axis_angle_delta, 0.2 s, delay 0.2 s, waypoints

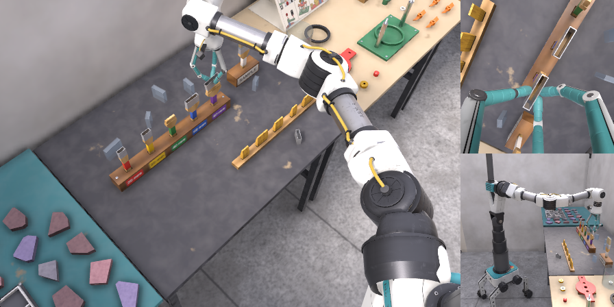R 451 -761 172, -2 3 -100, 77 -64 -3, 10, tips 0 -16 199, 10 6 197, -5 4 199. Base. Camera 307 160 1188, 5 -53 -84, -100 -10 0

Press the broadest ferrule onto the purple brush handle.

position: -0.2 -0.3 -0.1; rotation: 0.57 -0.82 -0.01 2.2; gripper: 0.0; thumb: 0.0 0.5 -0.2; index: 0.0 -0.2 0.0; middle: 0.2 -0.7 -0.2
base: 0.0 0.0 0.0
